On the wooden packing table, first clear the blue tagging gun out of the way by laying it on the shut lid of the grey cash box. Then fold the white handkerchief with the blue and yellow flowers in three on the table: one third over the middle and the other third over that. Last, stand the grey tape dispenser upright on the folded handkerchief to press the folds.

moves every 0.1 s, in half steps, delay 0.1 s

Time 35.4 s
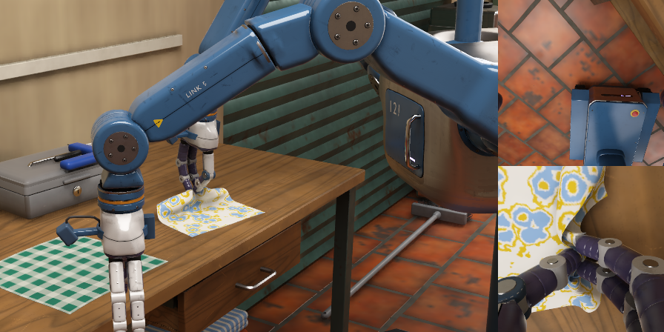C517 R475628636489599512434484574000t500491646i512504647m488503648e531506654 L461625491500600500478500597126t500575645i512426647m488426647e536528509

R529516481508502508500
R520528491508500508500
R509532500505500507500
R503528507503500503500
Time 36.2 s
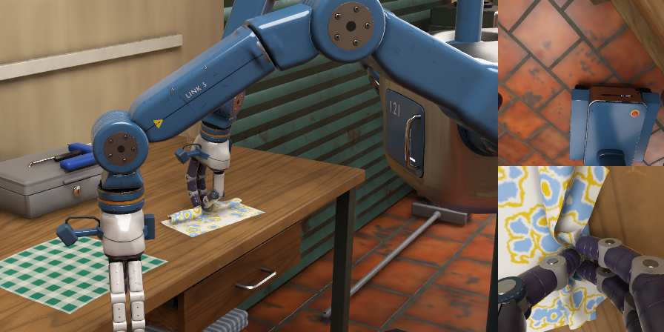C517 R479635632483597519436474573000t500491646i512504647m488503648e528506637 L461625491500600500478500597126t500575645i512426647m488426647e536528509

hold
hold
hold
hold
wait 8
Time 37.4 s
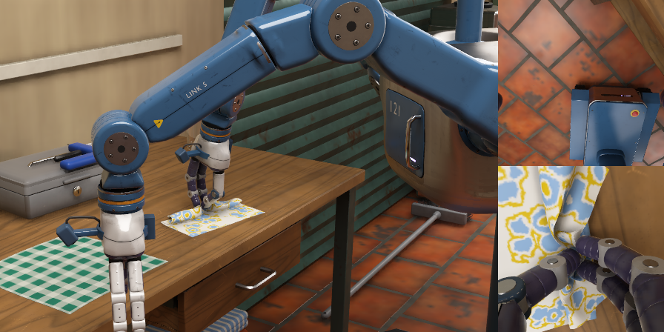C517 R479635632483597519436474573000t500491646i512504647m488503648e528506637 L461625491500600500478500597126t500575645i512426647m488426647e536528509

hold
hold
hold
hold
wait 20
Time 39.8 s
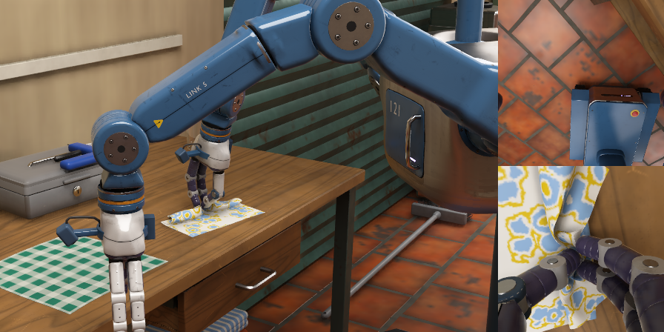C517 R479635632483597519436474573000t500491646i512504647m488503648e528506637 L461625491500600500478500597126t500575645i512426647m488426647e536528509

hold
hold
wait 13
R499488512497500497500
R491478519490500493500
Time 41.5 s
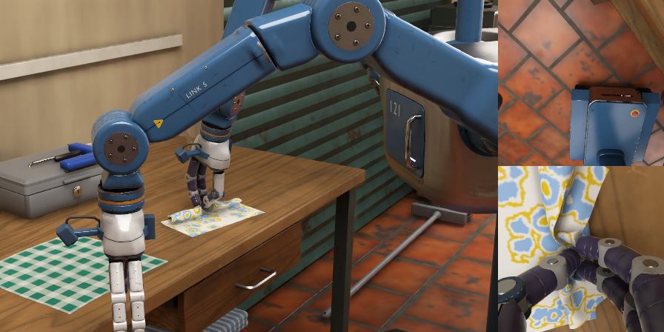C517 R479635632484597519436475573000t500491646i512504647m488503648e528506639 L461625491500600500478500597126t500575645i512426647m488426647e536528509

R486478528487500490500
R482484534486500489500
R480492535487500486500
R481500532488500488500
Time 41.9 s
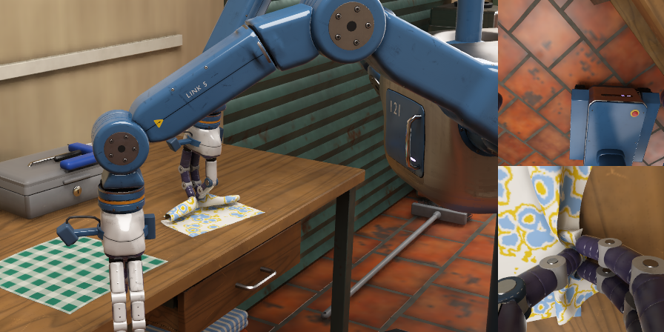C517 R475631636490599510434485574000t500491646i512504647m488503648e529508654 L461625491500600500478500597126t500575645i512426647m488426647e536528508

R483508531491502491500
R483512531492502492500
R488516527495500493500
R492514521496500495500
